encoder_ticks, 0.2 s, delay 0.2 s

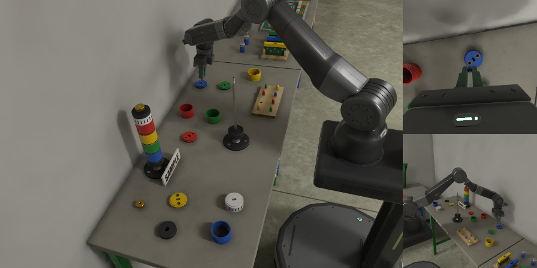R joints 22 65 49 4 56 -20, 705 -315 71, 18 -2 -98, -6 -100 0, 11. Torso joints 520. Base. Camera 200 856 911, 31 -66 -69, -94 -34 -10
2295,2787,2604,2088,2689,1820,11,520,0,0,2048

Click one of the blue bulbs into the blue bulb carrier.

2295,2791,2599,2088,2689,1822,0,520,0,0,2048
